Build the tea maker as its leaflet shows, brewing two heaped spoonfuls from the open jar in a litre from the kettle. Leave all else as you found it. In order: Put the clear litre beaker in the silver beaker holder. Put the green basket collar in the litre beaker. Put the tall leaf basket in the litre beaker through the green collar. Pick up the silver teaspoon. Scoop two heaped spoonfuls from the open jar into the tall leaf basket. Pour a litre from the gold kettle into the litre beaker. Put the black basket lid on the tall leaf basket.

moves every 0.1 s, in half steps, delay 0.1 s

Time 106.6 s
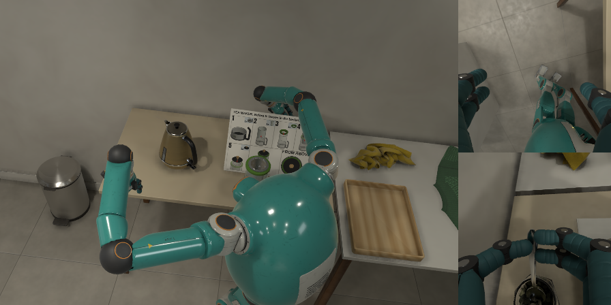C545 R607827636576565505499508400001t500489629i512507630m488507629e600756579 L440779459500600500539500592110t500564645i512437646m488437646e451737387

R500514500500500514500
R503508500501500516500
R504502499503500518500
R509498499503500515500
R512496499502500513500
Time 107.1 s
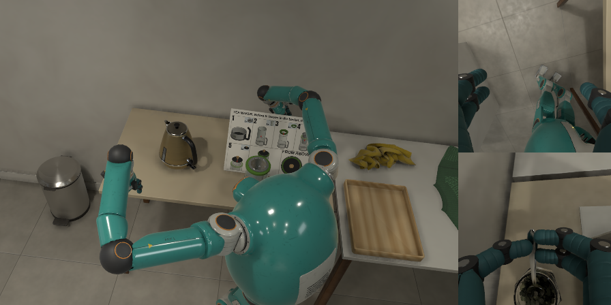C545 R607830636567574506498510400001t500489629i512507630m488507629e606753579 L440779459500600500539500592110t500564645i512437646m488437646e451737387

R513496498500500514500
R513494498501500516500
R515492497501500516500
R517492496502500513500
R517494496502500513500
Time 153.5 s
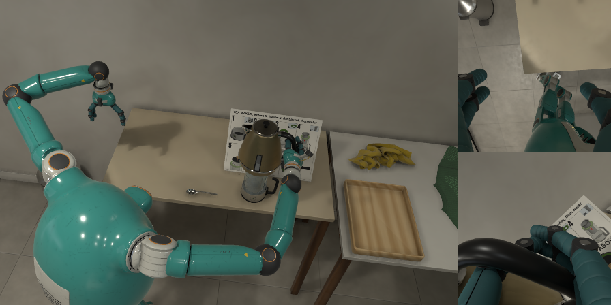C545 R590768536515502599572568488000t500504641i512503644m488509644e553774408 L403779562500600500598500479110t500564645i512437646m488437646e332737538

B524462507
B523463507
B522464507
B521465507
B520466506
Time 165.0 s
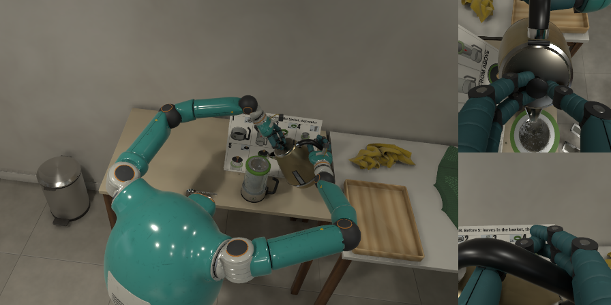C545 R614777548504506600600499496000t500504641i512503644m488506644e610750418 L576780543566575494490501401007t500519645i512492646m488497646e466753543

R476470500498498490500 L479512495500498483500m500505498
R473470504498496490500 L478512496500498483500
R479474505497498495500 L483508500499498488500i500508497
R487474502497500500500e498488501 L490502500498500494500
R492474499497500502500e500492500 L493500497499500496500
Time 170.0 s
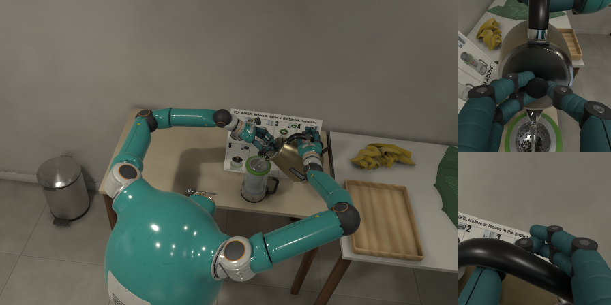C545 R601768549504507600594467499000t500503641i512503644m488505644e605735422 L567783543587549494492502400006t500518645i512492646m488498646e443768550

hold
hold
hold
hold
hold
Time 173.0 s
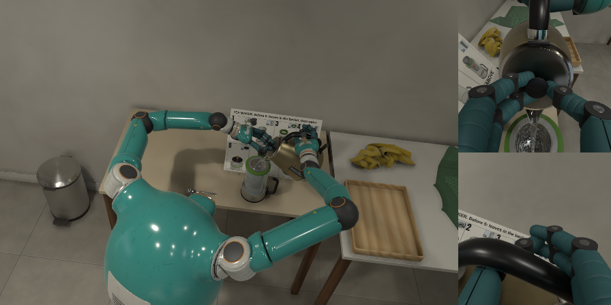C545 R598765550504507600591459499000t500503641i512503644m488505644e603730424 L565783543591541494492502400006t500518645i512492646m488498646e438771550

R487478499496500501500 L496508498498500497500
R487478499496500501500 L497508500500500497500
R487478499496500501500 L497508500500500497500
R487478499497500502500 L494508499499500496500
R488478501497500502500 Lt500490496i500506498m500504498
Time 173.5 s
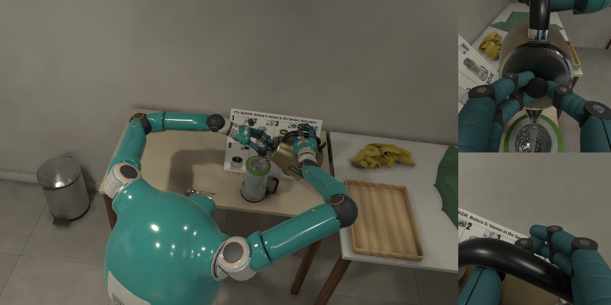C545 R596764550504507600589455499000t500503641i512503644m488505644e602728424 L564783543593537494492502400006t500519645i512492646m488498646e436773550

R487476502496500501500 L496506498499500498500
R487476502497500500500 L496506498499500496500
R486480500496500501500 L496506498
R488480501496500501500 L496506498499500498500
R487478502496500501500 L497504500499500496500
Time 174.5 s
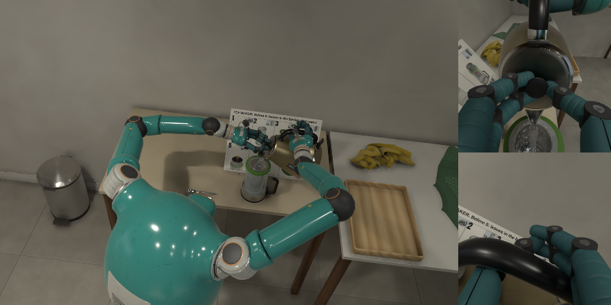C545 R592761550505507600585447499000t500503641i512503644m488505644e598723426 L562783543596528494493501400006t500518645i512491646m488498645e432777549

R486480500496500501500 L497508500499500496500
R486482500496500501500 L496510498499502496500
R487480499497500500500 L496508498499502496500
R489482498496500501500
R489482498496502501500 L499508498499500498500
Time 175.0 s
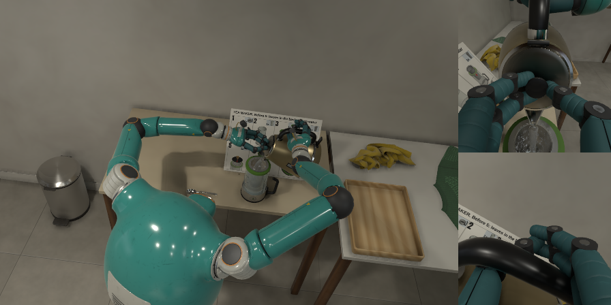C545 R590761551505507600583444500000t500503641i512503644m488505644e597721427 L561783543597524493493501400006t500518645i512491646m488498645e430778549

R487482499496502501500 L497508500499500496500
R486482500496500501500 L497508500499500496500
R486482500497500500500 L497508500500500497500
R486482500496500498500 L499510498500500497500
R486482500 L499510498498500497500
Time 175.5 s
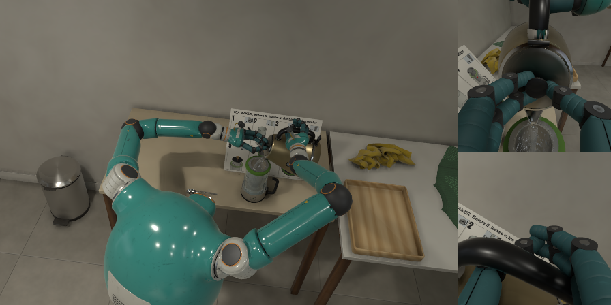C545 R588760551505507600580440500000t500503641i512503644m488505644e596719427 L560784543598520493493502400006t500518645i512491646m488498645e428780548

R486480500496500501500 L499508498498500497500
R486482500496500501500 L497508500499500496500
R486484500496500498500 L499508498
R486484500 L498508497500500497500
R486482500496502501500 L498506497499500496500
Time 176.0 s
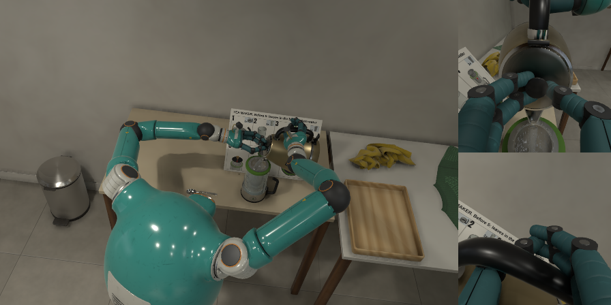C545 R586759551505507600577437501000t500503641i512503644m488504644e594717428 L559784543598516493493501400006t500518645i512491646m488498645e427782548

R486482500496502501500 L499508498499500496500
R484482499496500498500 L498508497499500496500m500501500
R486484500496500498500 L498510497m500502499
R484484501 L499512496499500498500
R484482501496500501500 L500510497499500496500
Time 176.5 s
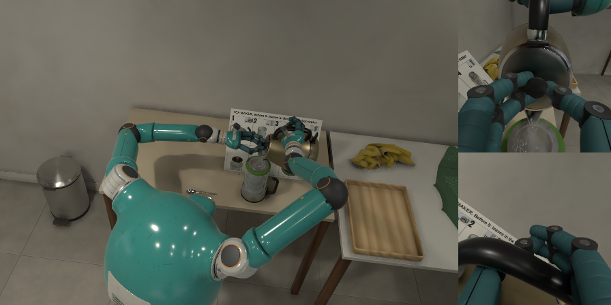C545 R584758551506508600575434501000t500503641i512503644m488504644e592715429 L557784543599512493493501400005t500517645i512491646m488500645e425785547

R484482501496500498500 L499510498
R484482501496502498500 L499510498500502497500
R486482500 L499510498499502498500
R486482500496502501500 L499508498499500498500
R486482500496500498500 L499508498500500497500
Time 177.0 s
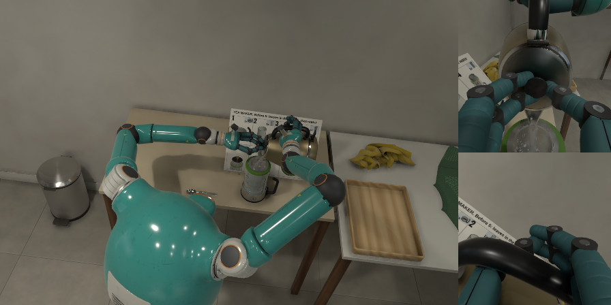C545 R582757551506508599572431501000t500503641i512503644m488504644e590713430 L556784544599507493493501400005t500517645i512491646m488500644e424786547

R486482500496500498500 L500510497500500497500t500492497m500503498
R486484500 L502510499499500498500
hold
R492486499497502502500
L503508498
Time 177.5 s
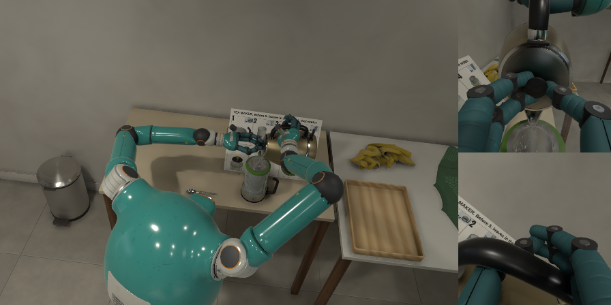C545 R580757551506508599570429501000t500503641i512503644m488504644e588712431 L556785544600504493493501400005t500517645i512491646m488500644e423787546

hold
hold
hold
hold
hold
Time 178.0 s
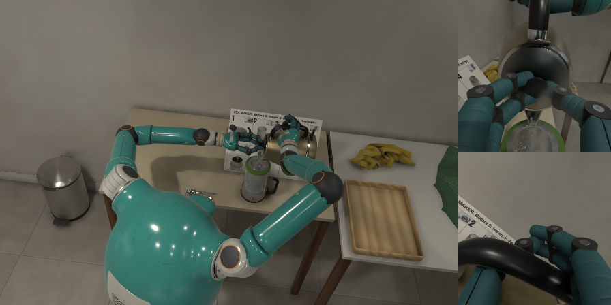C545 R580757551507508599570428501000t500503641i512503644m488504644e588711431 L556785544600504493493501400005t500517645i512491646m488500644e423787546

hold
hold
Lm500505498
R493486500
hold
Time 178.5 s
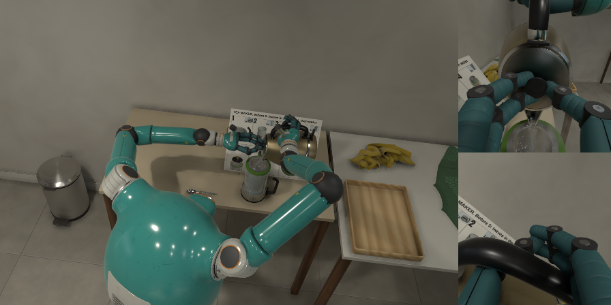C545 R580756551507508599570428501000t500503641i512503644m488504644e588711431 L556785544600504493493501400005t500517645i512491646m488500644e423787546

hold
hold
hold
hold
hold
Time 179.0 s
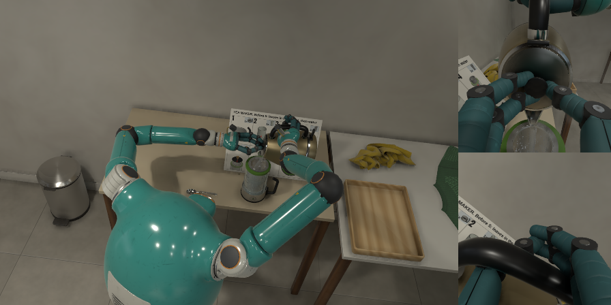C545 R580756551507508599570428501000t500503641i512503644m488504644e588711431 L556785544600504493493501400004t500517645i512491646m488501644e423787546

hold
L503508498501500502500
hold
hold
hold
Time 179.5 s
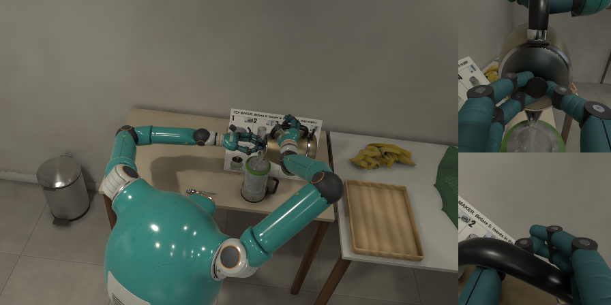C545 R580756551507508599570428501000t500503641i512503644m488504644e588711431 L556784543600503493493501400005t500517645i512491646m488500645e423787546

hold
hold
hold
Li500506499m500506497
hold
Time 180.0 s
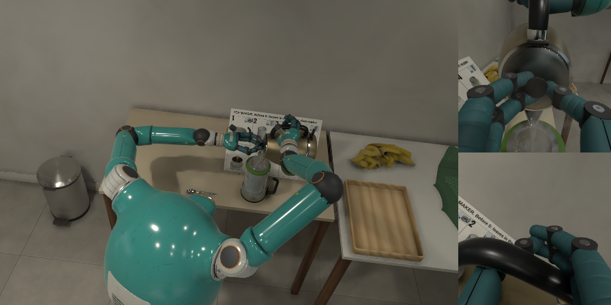C545 R580756551507508599570428501000t500503641i512503644m488504644e588711431 L556784543600503493493501400005t500517645i512491646m488500645e422787546

hold
hold
hold
hold
hold
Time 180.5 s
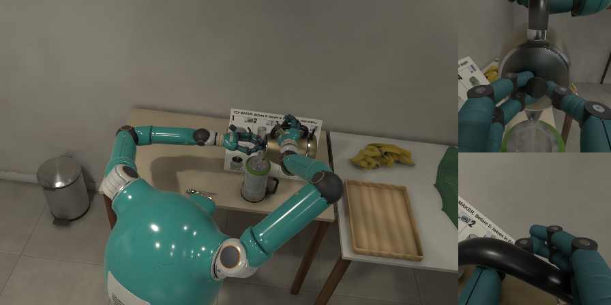C545 R580756551507508599570428501000t500503641i512503644m488504644e588711431 L556784543600503493493501400005t500517645i512491646m488500645e423787546

hold
hold
hold
hold
Lt500493498m500507496
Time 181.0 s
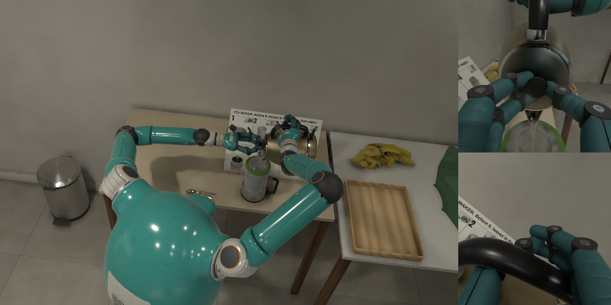C545 R580756551507508599570428501000t500503641i512503644m488504644e588711431 L556784543600503493493501400005t500517645i512491646m488500645e423787546

hold
hold
hold
hold
hold
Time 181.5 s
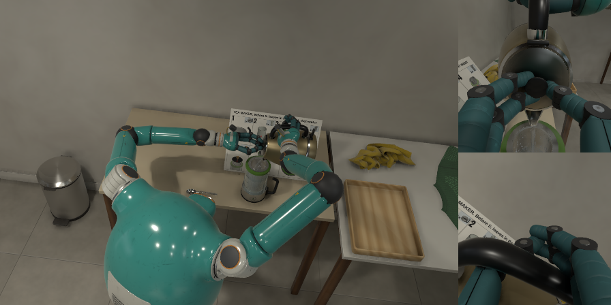C545 R580756551506508599570428501000t500503641i512503644m488504644e588711431 L556784543600503493493501400005t500518645i512491646m488500645e423787546

hold
L504510499
hold
hold
hold
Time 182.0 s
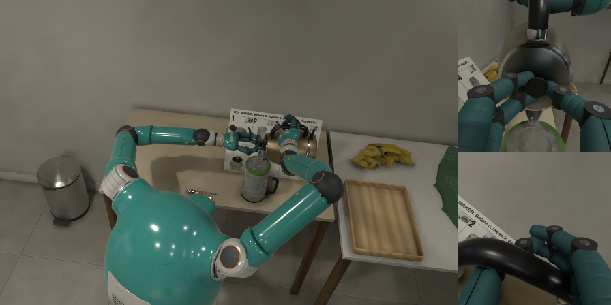C545 R580756551506508599570428501000t500503641i512503644m488504644e588711431 L556784543600503493493501400005t500518645i512491646m488500645e423787546

hold
hold
hold
hold
hold
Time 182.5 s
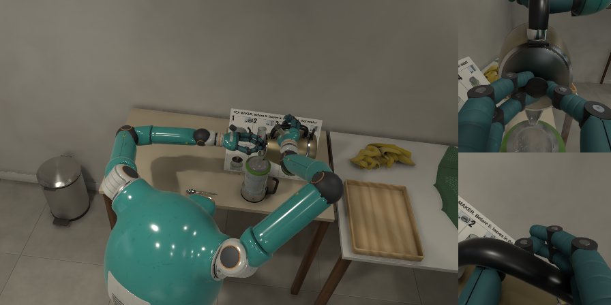C545 R580756551507508599570428501000t500503641i512503644m488504644e588711431 L556784543600503493493501400005t500518645i512491646m488500645e423787546

hold
hold
hold
hold
hold
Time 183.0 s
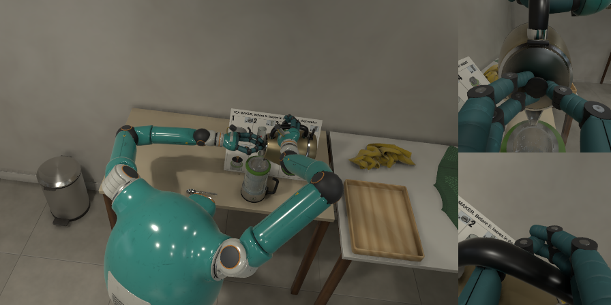C545 R580756551507508599570428501000t500503641i512503644m488504644e588711431 L556784543600503493493501400005t500518645i512491646m488500645e423787546

hold
hold
hold
hold
hold
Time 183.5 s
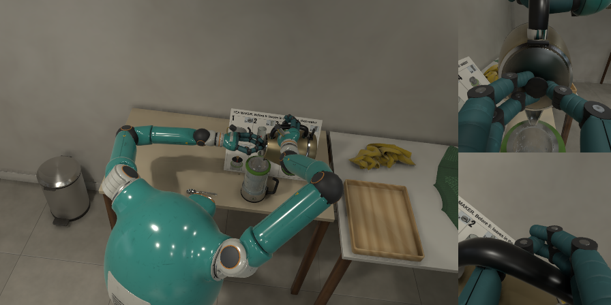C545 R580756551507508599570428501000t500503641i512503644m488504644e588711431 L556784543600503493493501400005t500518645i512491646m488500645e423787546

hold
hold
hold
hold
hold
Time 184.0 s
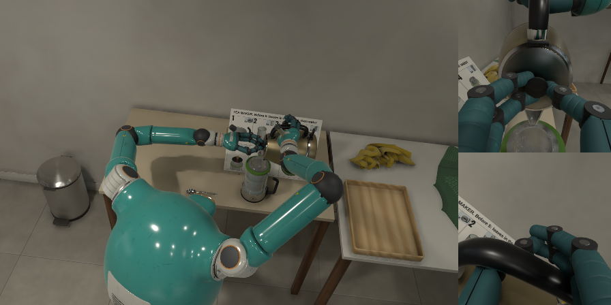C545 R580756551507508599570428501000t500503641i512503644m488504644e588711431 L556784543600503493493501400005t500518645i512491646m488500645e423787546

Li500505500
hold
hold
hold
R493488500
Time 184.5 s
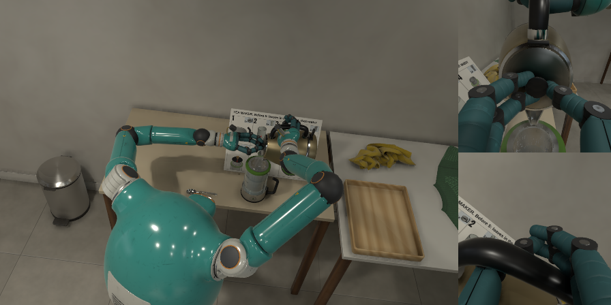C545 R580756551507508599570428501000t500503641i512503644m488504644e588711431 L556784544600503493493501400005t500518645i512492646m488500645e423787546

hold
hold
hold
hold
hold
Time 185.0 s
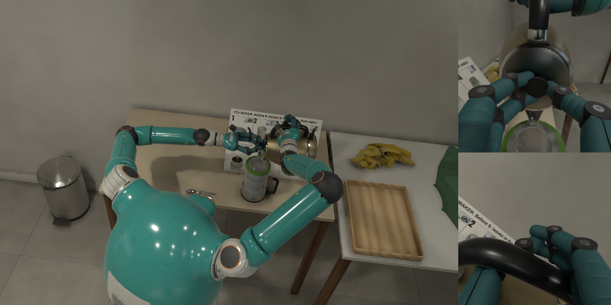C545 R580756551507508599570428501000t500503641i512503644m488504644e588711431 L556784544600503493493501400005t500518645i512492646m488500645e423787546

hold
hold
R488486501496500501500 L499512498498500501500
R483486500496500498500 L497512500499500498500
R478484500496502498500 L496512501500500497500
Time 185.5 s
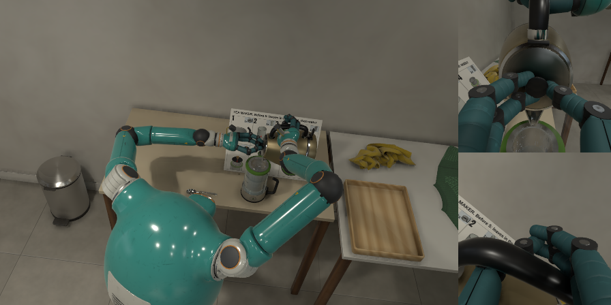C545 R579756551506508600568427501000t500503641i512502644m488504644e587710431 L555784543600501493493501400005t500518645i512492646m488501645e422788546

R481486501496502498500 L496514501500500497500
R486488500
hold
L504510499
hold
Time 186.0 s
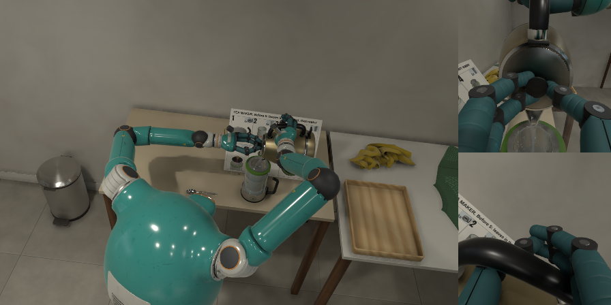C545 R577755551507508599566425501000t500503641i512502644m488504644e585709432 L554785544600498493493501400005t500518645i512492646m488500645e421787546

hold
hold
L504510499500500503500
hold
hold
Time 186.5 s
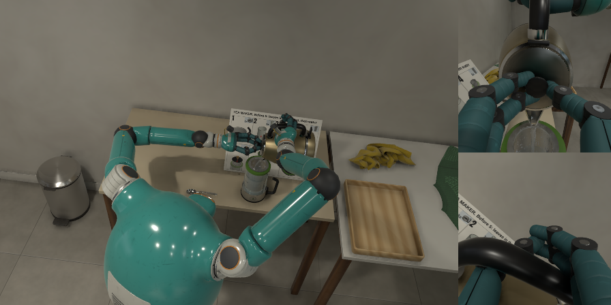C545 R577755551507508599566425501000t500503641i512502644m488504644e585709432 L554785544600498493493501400005t500518645i512492647m488500645e421787546

hold
hold
hold
hold
hold
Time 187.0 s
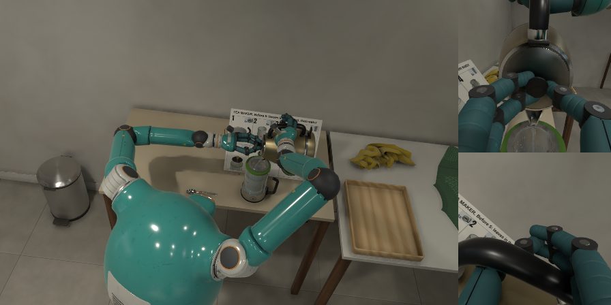C545 R577755551507508599566425501000t500503641i512502644m488504644e585709432 L554785544600498493493501400005t500518645i512492646m488500645e421787546

hold
hold
hold
hold
hold
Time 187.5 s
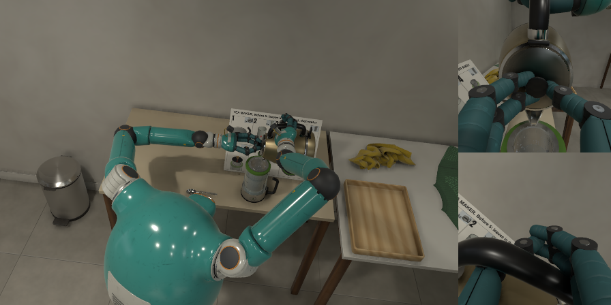C545 R577755551507508599566425501000t500503641i512503644m488504644e585709432 L554785544600498493493501400005t500518645i512492646m488500645e421787546

hold
hold
hold
hold
hold
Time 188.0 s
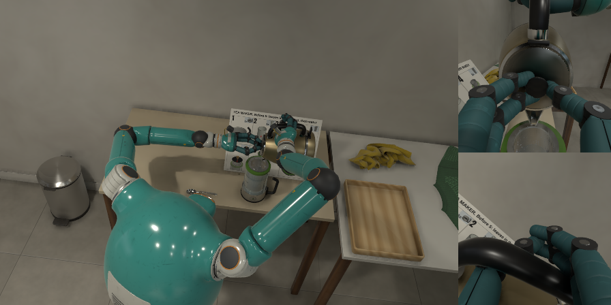C545 R577755551507508599566425501000t500503641i512503644m488504644e585709432 L554785544600498493493501400005t500518645i512492647m488500645e421787546

hold
hold
R502492499496500508500 L506508498500500507500
R509494499496500512500 L510506498501500512500
R520496498497502517500 L518506497500500517500
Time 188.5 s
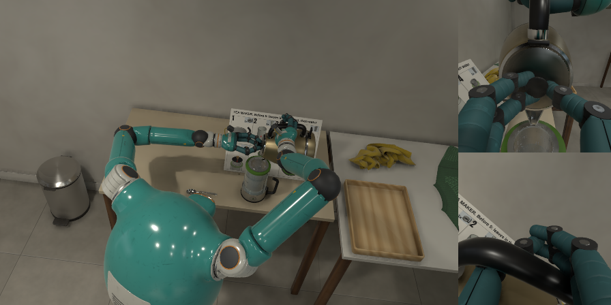C545 R578756551506508599567426502000t500503641i512503644m488504644e586709432 L554785544600500493493501400005t500518645i512492647m488501644e421787546

R529498497498502521500 L522504497500500522500
R535500495498502526500 L524504496503500525500
R538502495499502530500 L524502496502500528500
R538506495498500533500 L524502496502500530500
R538510495498500533500 L524504496502500530500
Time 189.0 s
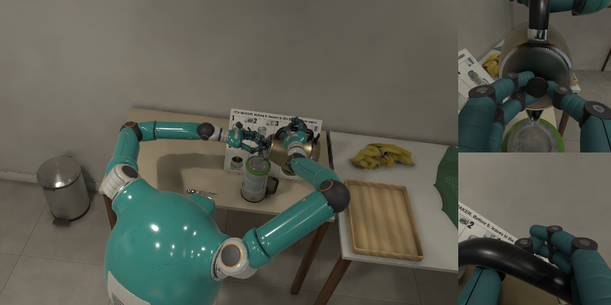C545 R587758550505508600580440500000t500503641i512503644m488504644e594717428 L559783543598518493493502400005t500518645i512492646m488501645e427783548

R539514497498502533500 L527506496502500530500
R539514497498502533500 L527506496502500530500
R538516498498500533500 L525506497502500530500
R536518499498502533500 L525506497502500530500
R535518498498502533500 L525504497503500532500
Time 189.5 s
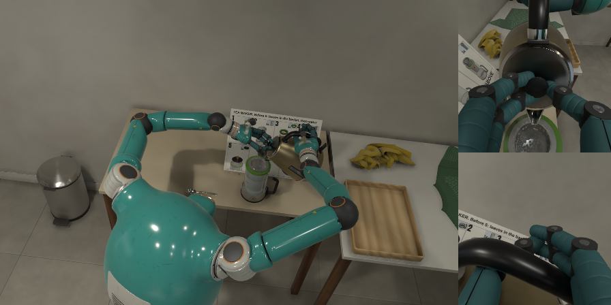C545 R599765550503507600592461500000t500503641i512503644m488504644e603730423 L565782543591542494492501400005t500518645i512492646m488501644e438772550

R534516496500502534500e519546489 L524500496502500530500
R533518494500502534500e518546490 L524502496502500530500
R531520495498500533500e514544492 L525504497502500530500
R531520495498500533500e513542494 L525504497502500530500
R529516497500502534500e511542492 L525500494503500529500
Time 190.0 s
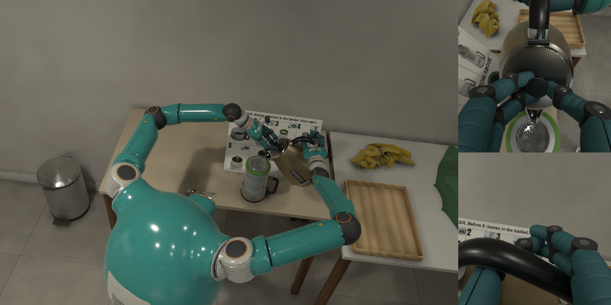C545 R609774549502506600599487499000t500503641i512503644m488504644e609747419 L572782542575565495492501400005t500518645i512492646m488500645e455759548

R528518495500502534500e510546493 L525502494503500529500
R527520493500500532500e509546491 L525502494503500529500
R527512496501500529500e505540494 L524502496503500525500
R522510497499500523500e505534497 L520506498501500519500
R513498498499502516500e502516499 L512504499501500512500
